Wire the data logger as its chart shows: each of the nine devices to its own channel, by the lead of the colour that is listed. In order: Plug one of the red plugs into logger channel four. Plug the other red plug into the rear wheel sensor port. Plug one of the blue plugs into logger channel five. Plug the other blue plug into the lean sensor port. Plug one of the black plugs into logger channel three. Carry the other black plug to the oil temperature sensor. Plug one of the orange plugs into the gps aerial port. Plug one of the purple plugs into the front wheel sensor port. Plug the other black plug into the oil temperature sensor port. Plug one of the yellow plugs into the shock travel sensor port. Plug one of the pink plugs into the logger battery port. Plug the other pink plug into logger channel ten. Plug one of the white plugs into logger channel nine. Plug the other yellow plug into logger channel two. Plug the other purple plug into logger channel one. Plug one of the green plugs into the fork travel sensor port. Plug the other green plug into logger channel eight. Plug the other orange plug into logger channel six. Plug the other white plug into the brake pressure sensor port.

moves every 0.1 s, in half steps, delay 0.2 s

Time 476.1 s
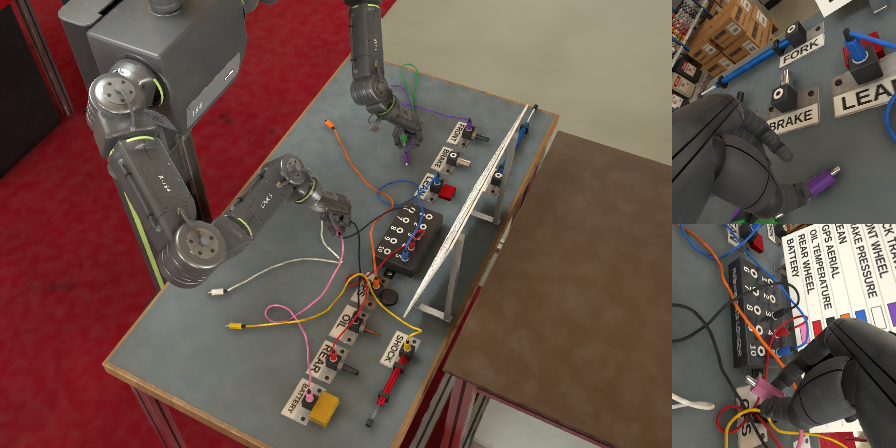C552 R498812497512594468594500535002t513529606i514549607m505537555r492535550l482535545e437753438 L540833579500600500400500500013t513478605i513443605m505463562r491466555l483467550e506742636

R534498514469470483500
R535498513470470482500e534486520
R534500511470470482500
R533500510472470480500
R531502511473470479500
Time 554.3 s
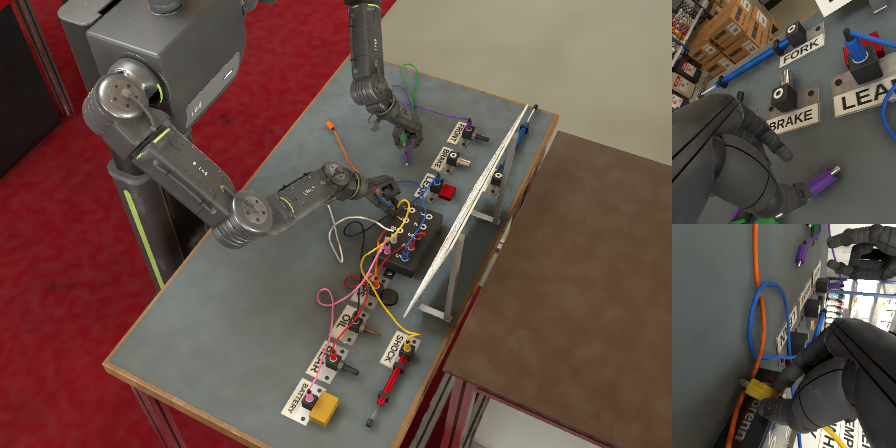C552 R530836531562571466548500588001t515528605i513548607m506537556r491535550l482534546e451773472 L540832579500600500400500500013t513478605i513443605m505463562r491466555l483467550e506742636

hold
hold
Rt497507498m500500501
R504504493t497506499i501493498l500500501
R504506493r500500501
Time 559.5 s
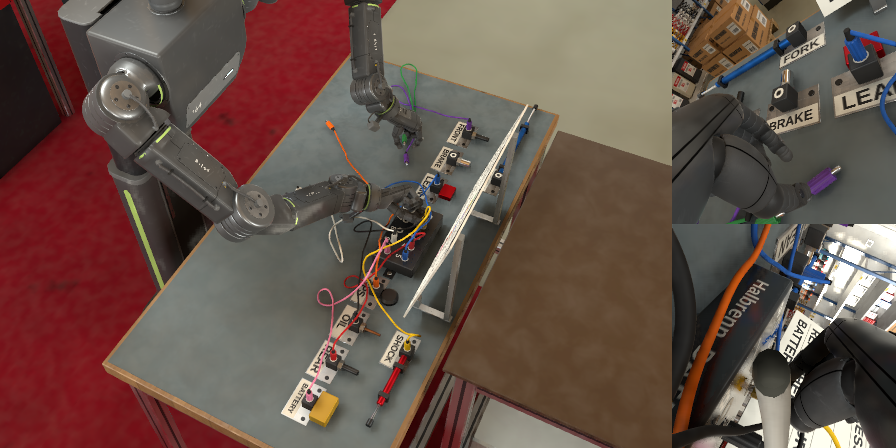C552 R544831518575539446558499581000t509531604i513549607m506537554r492536548l482534543e450776478 L540832580500600500400500500013t513478605i513443605m505463562r491466555l483467550e506742636

R497512494
hold
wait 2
R497510492
R496510490
R496512490
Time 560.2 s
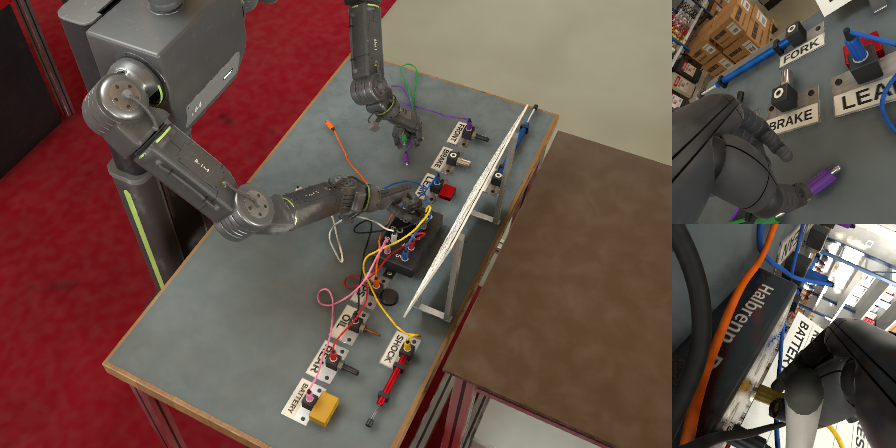C552 R544831518575539446558499581000t507532604i513549607m506538553r492536547l482535543e450776478 L540832580500600500400500500013t513478605i513443605m505463562r491466555l483467550e506742636

R496512490
R497514492
R497514492
hold
hold
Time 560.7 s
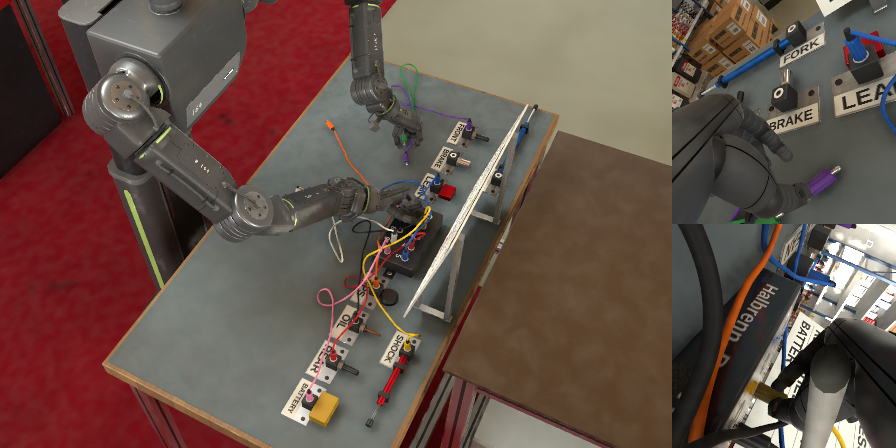C552 R543832518575539446558499581000t508532604i513549607m506538553r492536547l482535543e450777478 L540833580500600500400500500013t513478605i513443605m505463562r491466555l483467550e506742636

hold
R499506496i505475489
R499500499t506513495i503482493m500500501r500499501l500499501
Rt505500499i501496497m500499505r500499503l500499503
R499500499t504492500i500506498m500499507r500498504l501498505
R492498503t504491501i500508499m500499504r500498507l500499506
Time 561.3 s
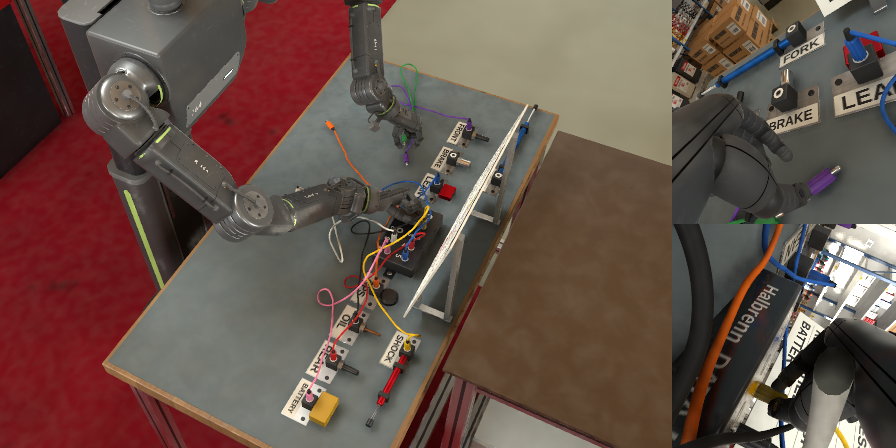C552 R543832518575539446558499581000t509531604i513549607m506538553r492536547l482535543e450777478 L540833579500600500400500500013t513478605i513443605m505463562r491466555l483467550e506742636

R483492508t502491500i499508499m500500502r500499505l500499504
R475482514t500495500i499504500m500500502r500500504l500500502
R470472518t500499500i500501500l500500501
R466460520
R460450523i500499500m499500502
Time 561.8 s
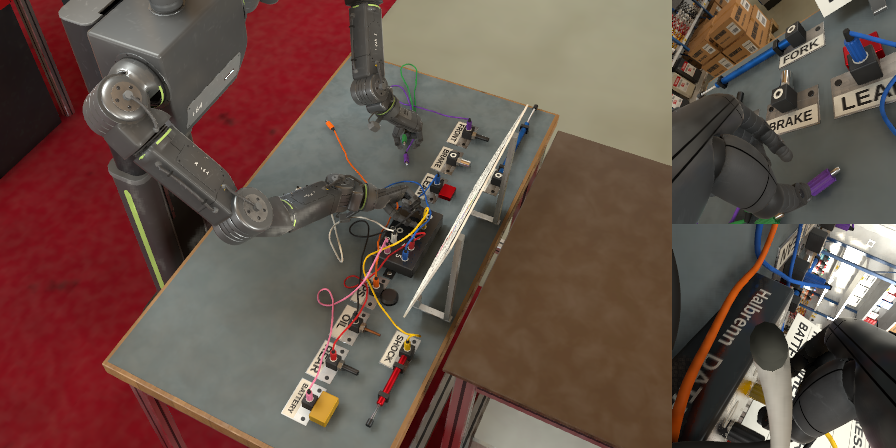C552 R541830519575539446559500581013t513521604i512558605m506537560r492534555l482533549e449777475 L540832579500600500400500500013t513478605i513443605m505463562r491466555l483467550e506742636

R455440528e500484472
R453436530m500500501
R453442521
R450452507
R435452486
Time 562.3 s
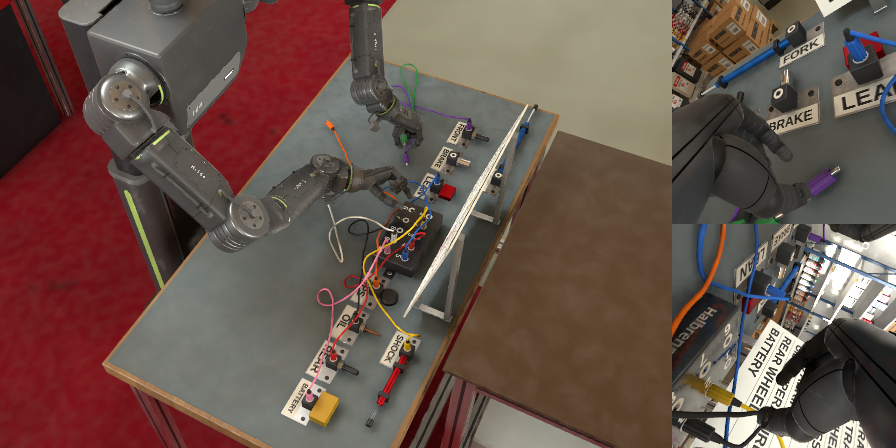C552 R533819524575539446558500581012t513522605i513557605m505536562r492534556l482533550e448775470 L540832579500600500400500500013t513478605i513443605m505463562r491466555l483467550e506741636

R418450466500502500500e469486435
R405450448
R403458433500504500500
R408470422e437478416
R412480415499504499500
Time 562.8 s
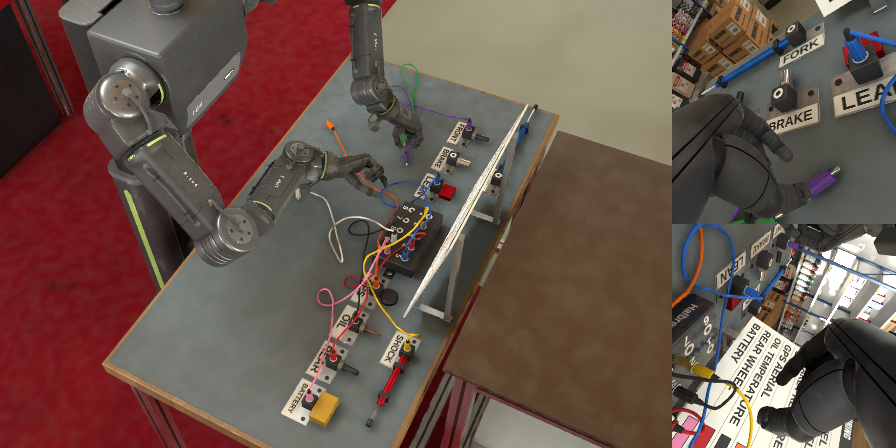C552 R516807520574540446559500581012t513522605i513557605m506536562r492534556l482533550e440772455 L540833579500600500400500500013t513478605i513443605m505463562r491466555l483467550e506741636

R415484409499504499500
R417486405500504500500e412460418
R417486405501504501500
R418488404503504503500
R417488402504504504500
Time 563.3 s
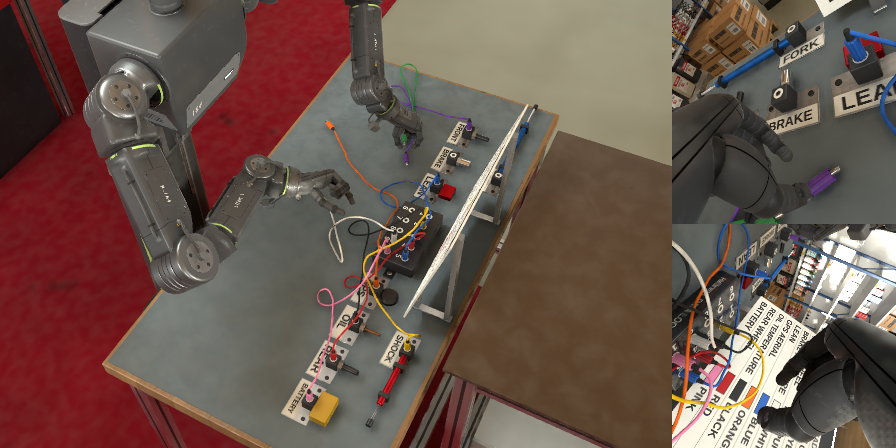C552 R497802501573540445560500580012t513522605i513557605m506536562r492534556l482533550e422765438 L540833579500600500400500500013t513478605i513443605m505463562r491466555l483467550e506742636

R417490399504502507500e381424440
R420494399506502508500
R425498399506502508500
R425500399508504508500
R422500399507502510500
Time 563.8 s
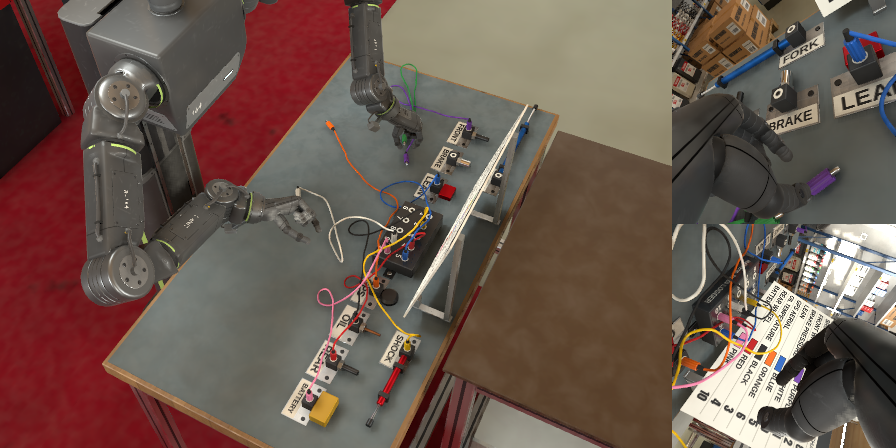C552 R480799480570546445561500579012t513522605i513557605m506536562r492534556l482533550e395750425 L540832579500600500400500500013t513478605i513443605m505463562r491466555l483467550e506742636

R422502399507502510500
R421504398507502510500
R424506398508502511500
R425508397508500511500
R427512395508500511500
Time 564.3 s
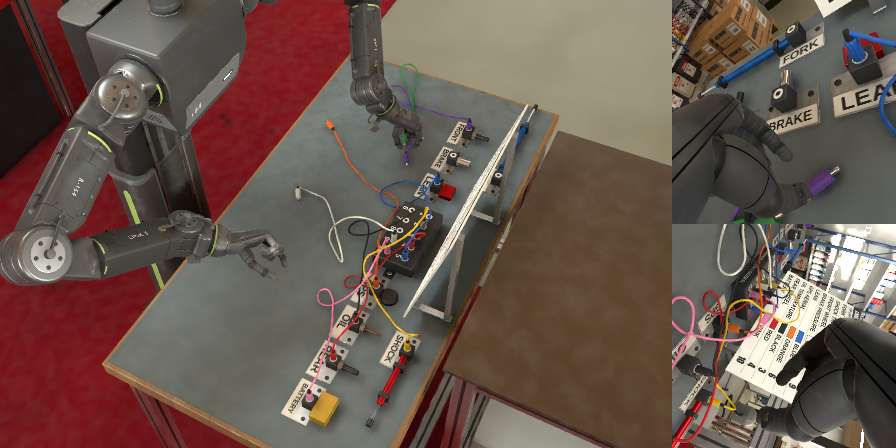C552 R463800458566554447563500578012t513522605i513557605m506536562r492534556l482533550e369731427 L540832579500600500400500500013t513478605i513443605m505463562r491466555l483467550e506742636

R425514391510502513500
R425518391510502513500
R425518391508502514500
R427518395508500514500
R429518398510500513500
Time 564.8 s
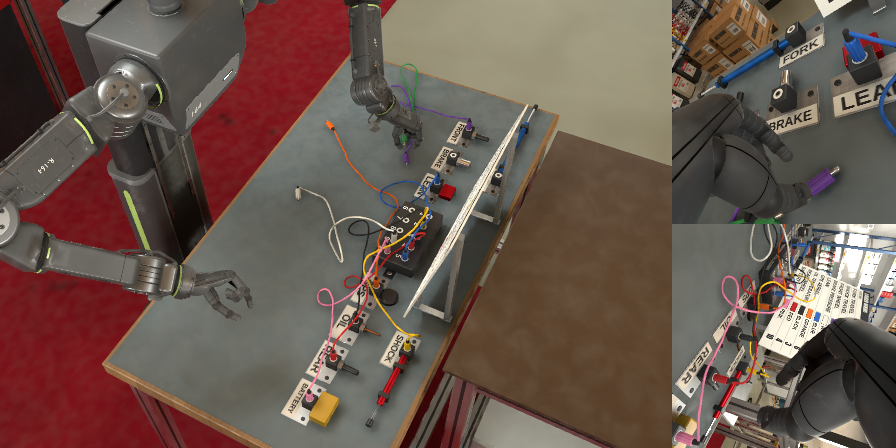C552 R447802435561562451563499578012t513522605i513557605m506536562r492534556l482533550e356719433 L540832579500600500400500500013t513478605i513443605m505463562r491466555l483467550e506742636

R432522401508500511500
R437524402507500510500e528480486
R446524415
R461522435504500504500e525500486
R476516462
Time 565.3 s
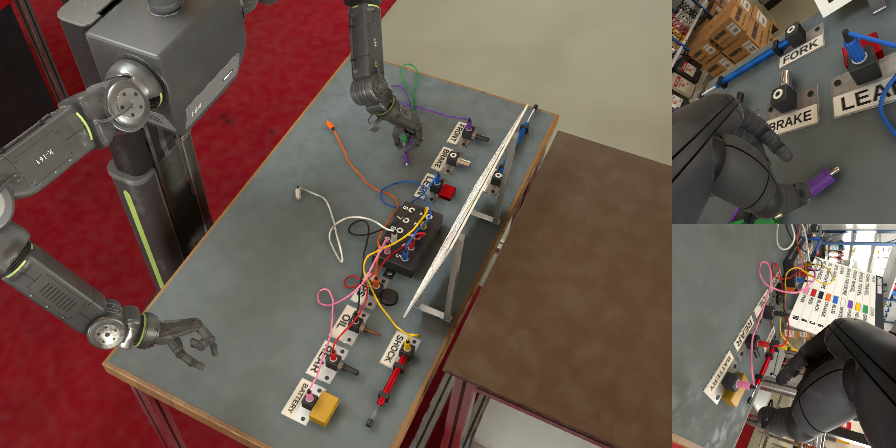C552 R432807412556570455563500578012t513522605i513557605m506536562r492534556l482533550e360713431 L540832579500600501400500500013t513478605i513443605m505463562r491466555l483467550e506742636

hold
hold
hold
hold
hold
